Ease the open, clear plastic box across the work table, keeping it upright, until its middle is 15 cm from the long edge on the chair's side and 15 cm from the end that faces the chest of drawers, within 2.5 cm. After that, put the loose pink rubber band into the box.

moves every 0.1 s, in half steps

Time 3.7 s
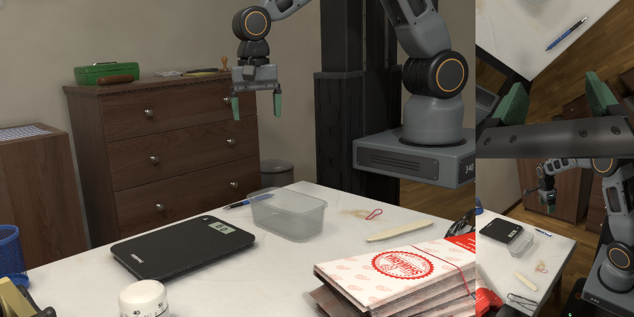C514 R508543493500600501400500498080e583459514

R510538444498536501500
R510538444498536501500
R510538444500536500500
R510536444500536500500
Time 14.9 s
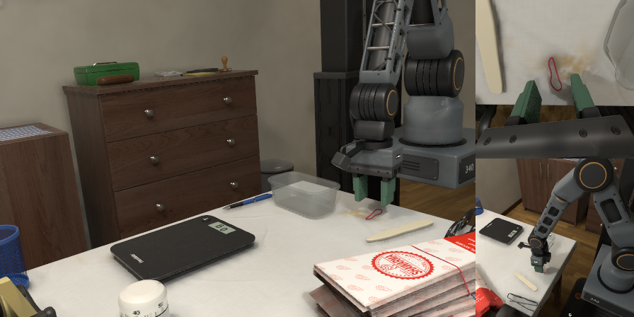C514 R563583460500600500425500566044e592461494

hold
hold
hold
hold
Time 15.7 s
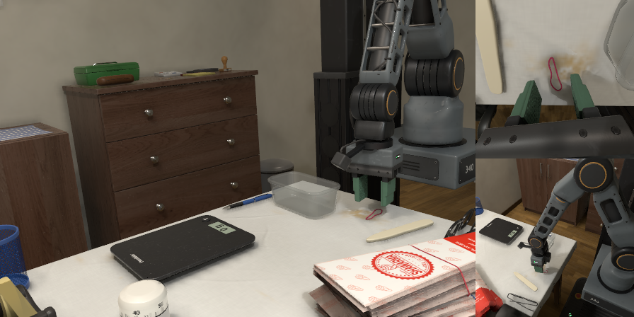C514 R563583460500600500425500566044e592461494

hold
hold
hold
hold
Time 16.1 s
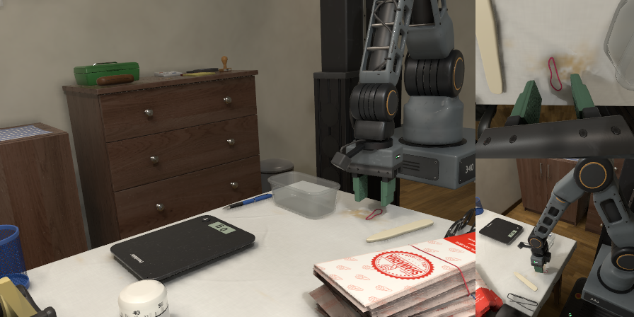C514 R563583460500600500425500566044e592461494

hold
hold
hold
hold
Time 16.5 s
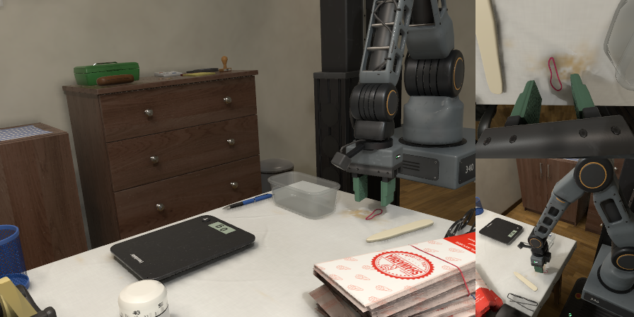C514 R563583460500600500425500566044e592461494

hold
hold
hold
hold
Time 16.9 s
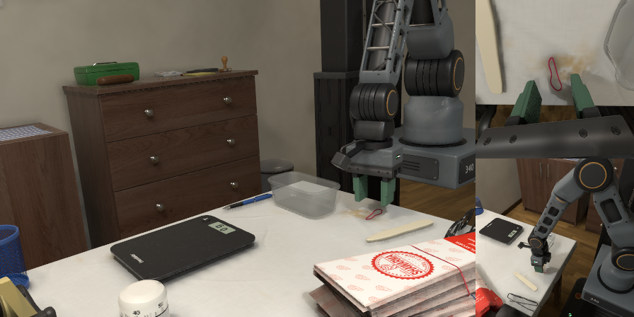C514 R563583460500600500425500566044e592461494

hold
hold
hold
hold
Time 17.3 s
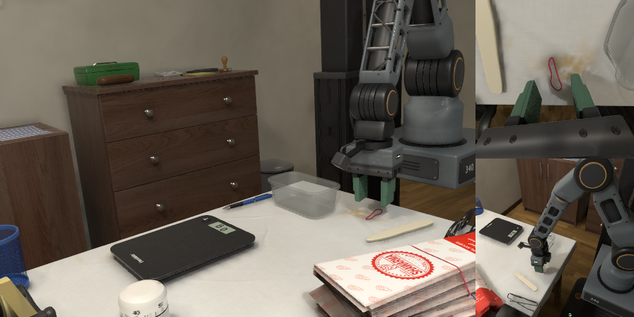C514 R563583460500600500425500566044e592461494

hold
hold
hold
hold
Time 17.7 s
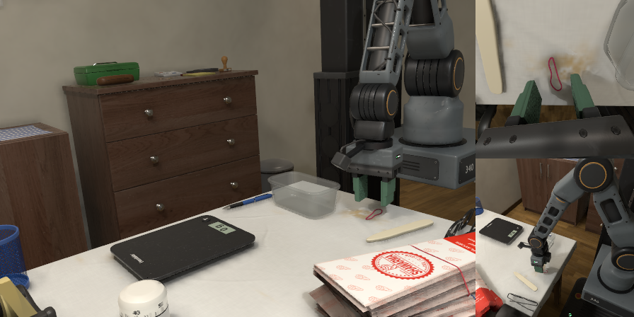C514 R563583460500600500425500566044e592461494

R500514500
R500528500500498500500
R499532498
R499528498500498500500
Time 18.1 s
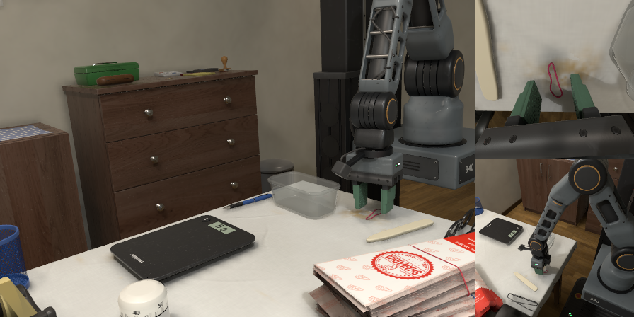C514 R563588460500600500425500566044e589464491

R500522500
R502516499
hold
hold
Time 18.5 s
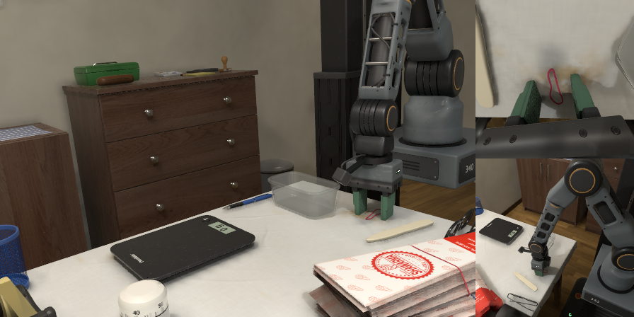C514 R563591460500600500424500565044e588465489

hold
hold
R500506500500500500492
R500504500500500500460
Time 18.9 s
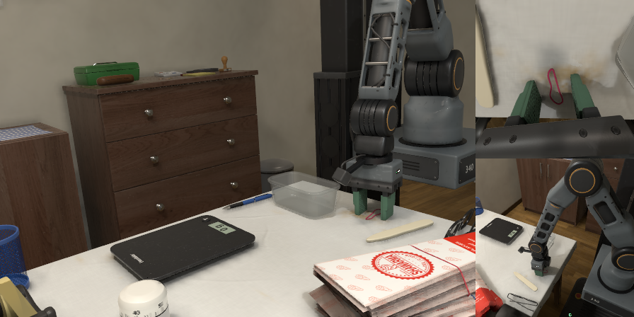C514 R563591460500600500424500565044e588465489

R500504500500500500460
R500504500500500500460
hold
R500504500500500500463
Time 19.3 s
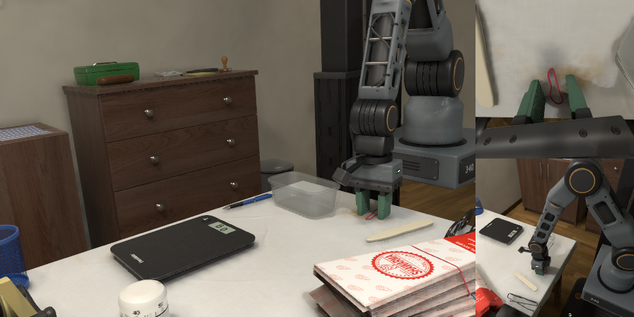C514 R563591460500600500424500565029e588465489

hold
hold
hold
hold
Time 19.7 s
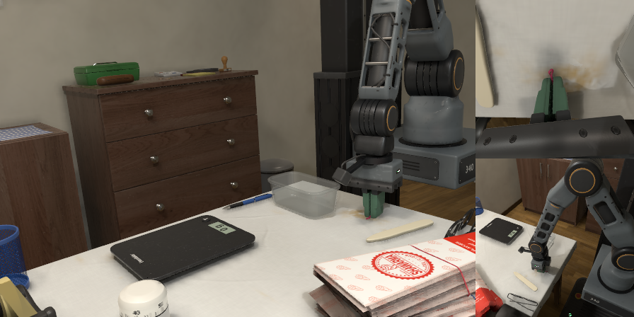C514 R563591460500600500424500565002e588465489

hold
R500500500
R500482500500496500500
R500456500500490500500
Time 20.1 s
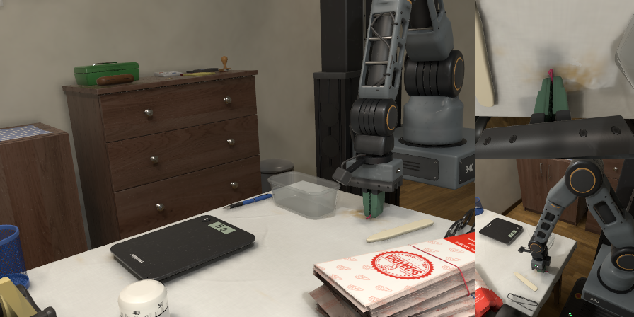C514 R563589460500600500423500564002e588464490

R496430502500482500500
R490416503500478500500
R487428506500482500500
R487450506500488500500
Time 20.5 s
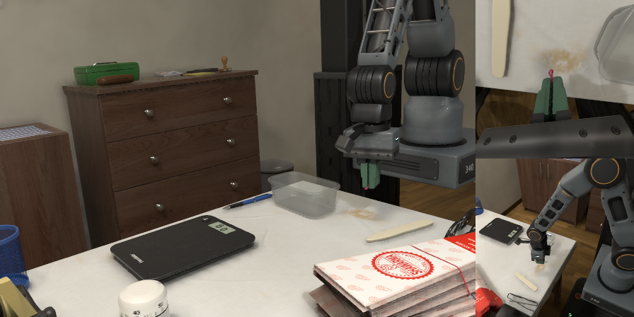C514 R561574461500600500415500553002e596457500

R492476502
R498492501502498499500
hold
hold
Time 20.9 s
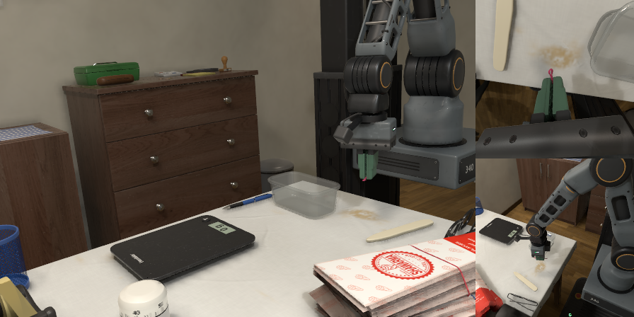C514 R560570461500600500414500551002e597456502

hold
hold
hold
hold
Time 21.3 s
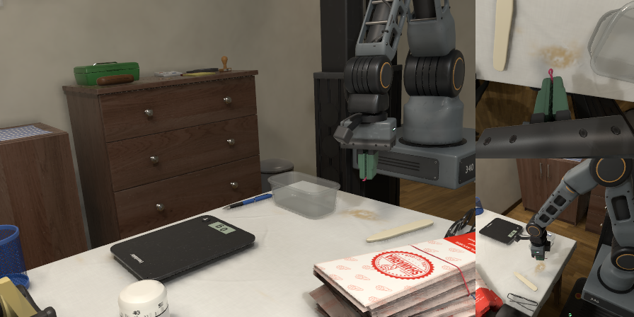C514 R560570461500600500414500551002e597456502

hold
hold
hold
hold
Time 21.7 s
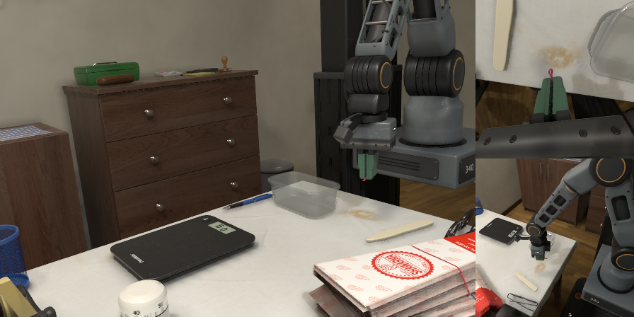C514 R560570461500600500414500551002e597456502

hold
hold
hold
hold
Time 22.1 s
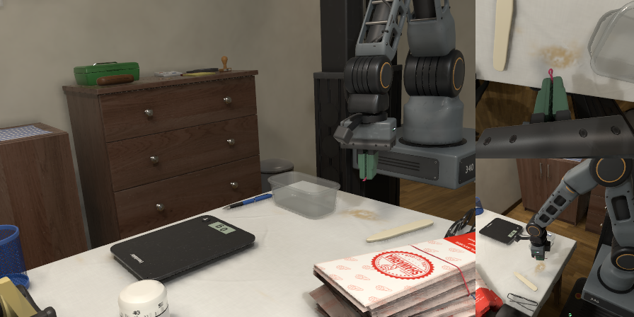C514 R560570461500600500414500551002e597456502

hold
hold
hold
hold
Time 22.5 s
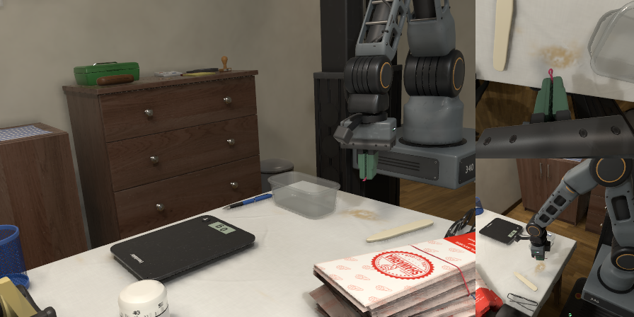C514 R560570461500600500414500551002e597456502

hold
hold
hold
hold
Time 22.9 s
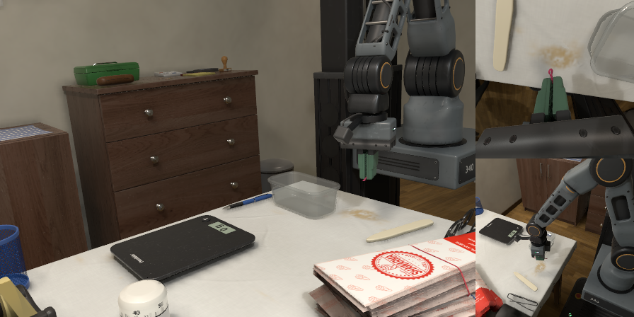C514 R560570461500600500414500551002e597456502

hold
hold
hold
hold
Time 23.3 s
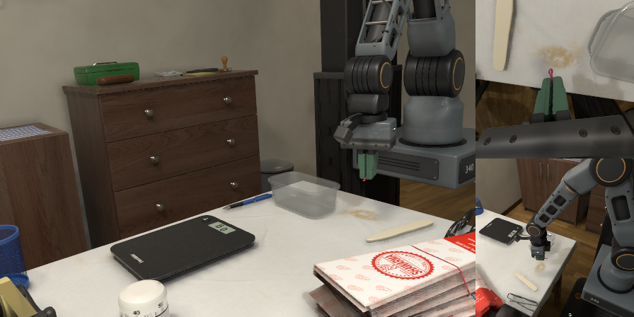C514 R560570461500600500414500551002e597456502

hold
hold
hold
R478500511500492500500
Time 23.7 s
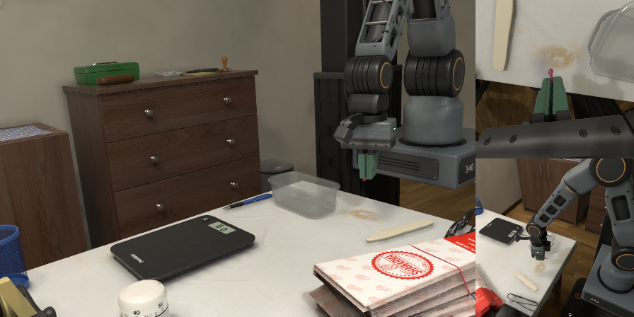C514 R560570461500600500414500551002e597456502

R455500522500484500500
R432500533500478500500
R417500540500472500500
R408498545500468500500
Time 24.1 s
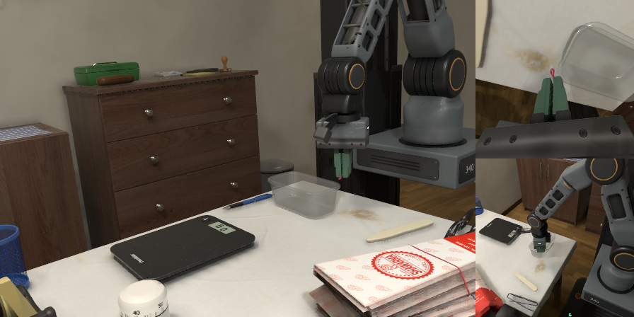C514 R547570468500600500407500537002e591458503

R410502544500468500500
R425518537501476502500
R441538529501484502500
R468556516501490502500
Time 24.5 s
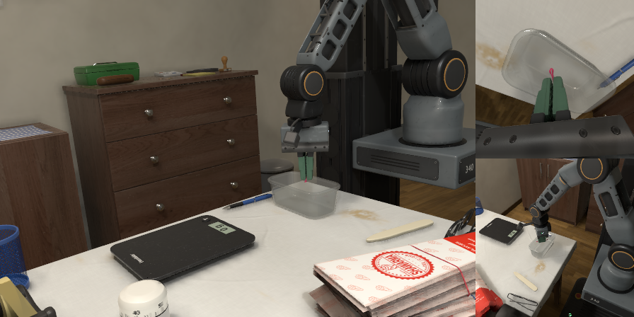C514 R530574476501600500402500520002e581463504

R489566505
R500560500
R502546499
R502524499
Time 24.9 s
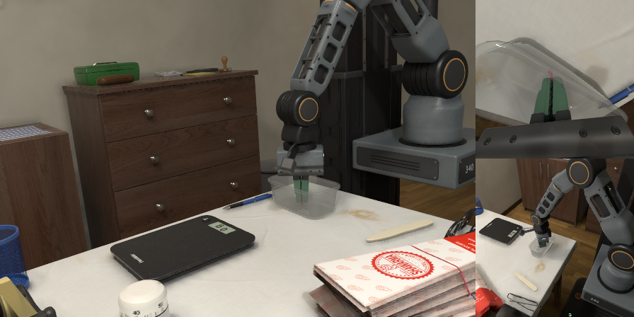C514 R529587477500600500402500518002e573469500

R502508499
hold
hold
R500500500
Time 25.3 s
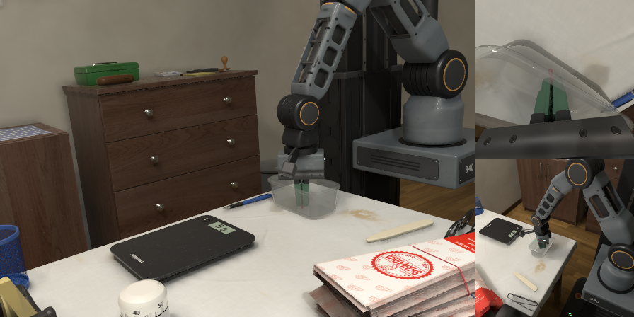C514 R529588476500600500402500518002e573469500

hold
hold
R500500500500500500514
R500500500500500500511
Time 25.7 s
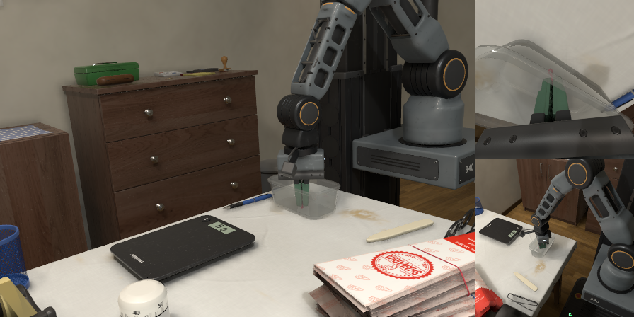C514 R529588477500600500402500518002e573469500

hold
hold
hold
hold
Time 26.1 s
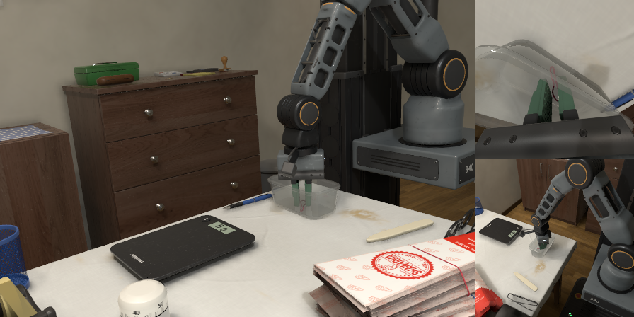C514 R529588477500600500402500518013e573469500

R500490500
R500468500
R500440500
R500414500
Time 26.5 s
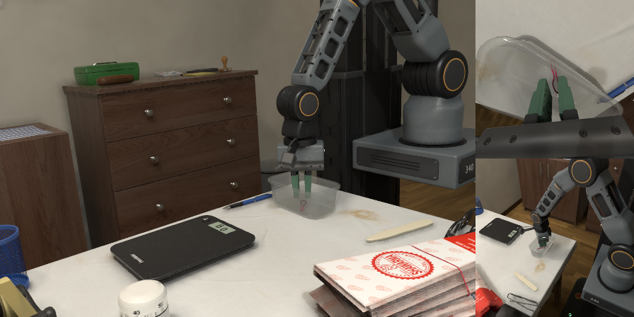C514 R529581477500600500402500518013e576466502

R506402504500500500540
R520402510500500500540
R527416514500500500540
R524436513499500498540
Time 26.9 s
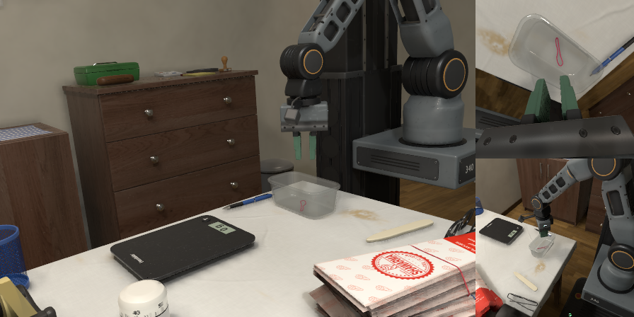C514 R532561478499600500402499518023e590457509

R515460508499500498540
R506484504502500499540
R503496501502500499540
R500502500500500500540
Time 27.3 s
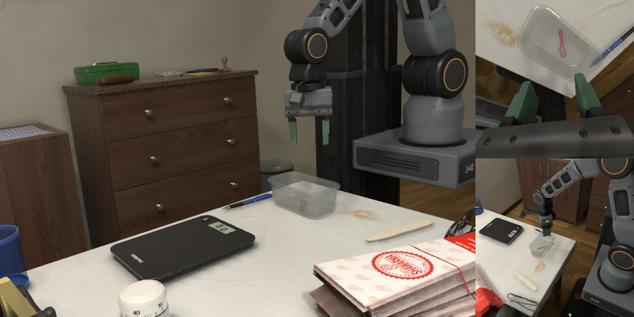C514 R534555480500600500402500518059e594455511

R500500500500500500535
hold
hold
hold
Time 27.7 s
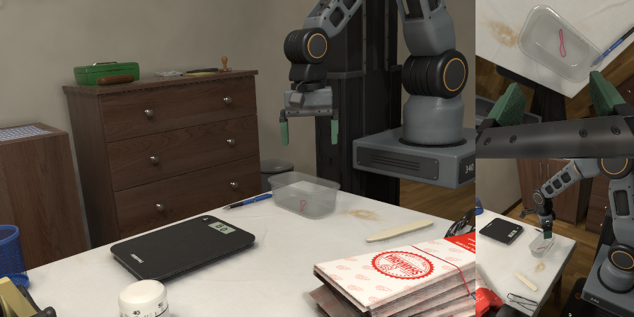C514 R534555480500600500402500518094e594455511

hold
hold
hold
hold
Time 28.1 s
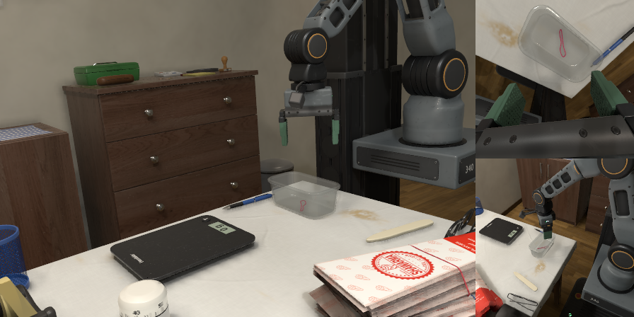C514 R534555480500600500402500518094e594455511

hold
hold
hold
hold
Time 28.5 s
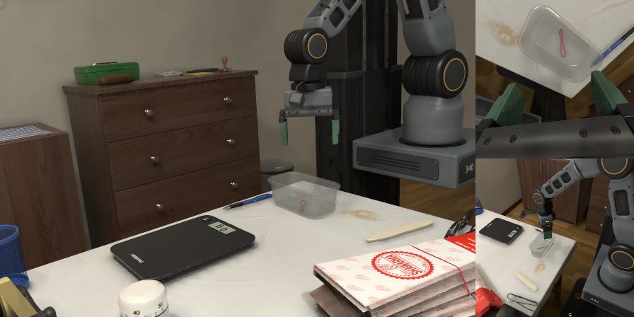C514 R534555480500600500402500518094e594455511

hold
hold
hold
hold
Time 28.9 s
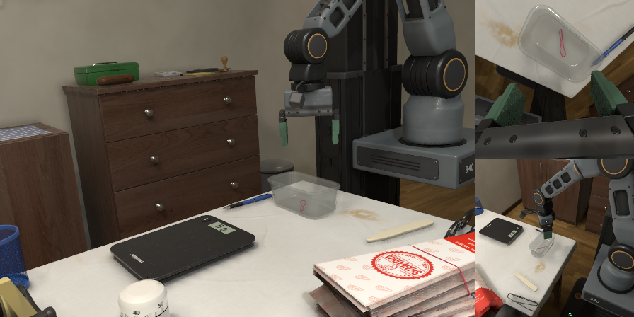C514 R534555480500600500402500518094e594455511

hold
hold
hold
hold
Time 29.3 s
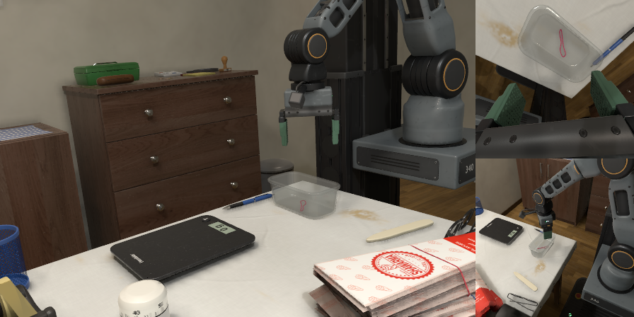C514 R534555480500600500402500518094e594455511

hold
hold
hold
hold
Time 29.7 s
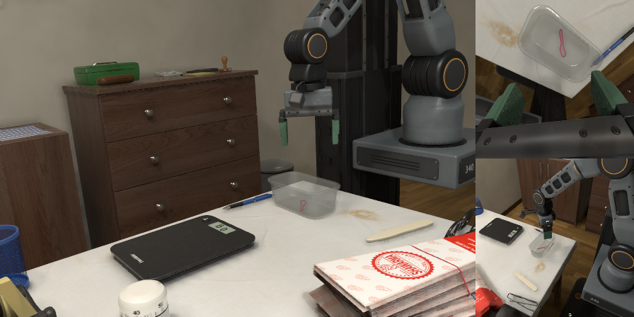C514 R534555480500600500402500518094e594455511

done
